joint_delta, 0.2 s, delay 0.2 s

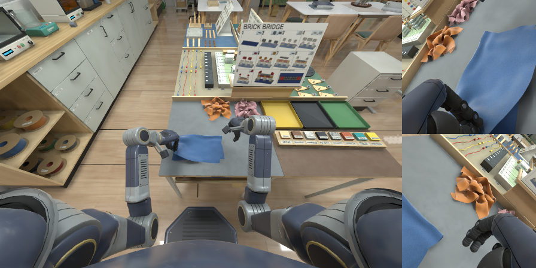R joints -22 17 21 109 0 -88 -10, 488 -159 102, 0 0 -100, 99 15 0, 40, tips 15 19 125, 23 74 125, 6 74 125, -10 40 66, -21 39 59. L joints -20 9 25 108 22 -88 -42, 441 137 54, 0 0 -100, -75 66 0, 0, tips 14 -43 124, 26 -47 125, 6 -50 125, -10 -43 56, -22 -42 51. Torso joints 533. Base. Head 0 54. Camera 106 0 645, 58 0 -81, 0 -100 0

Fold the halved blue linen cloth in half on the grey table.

R500500500500500500500501t500499500i500501500m500500500r500500500l499500500 L503513499505496481503500t505471486i494511495m499513493r500501501l500500500 B500500500
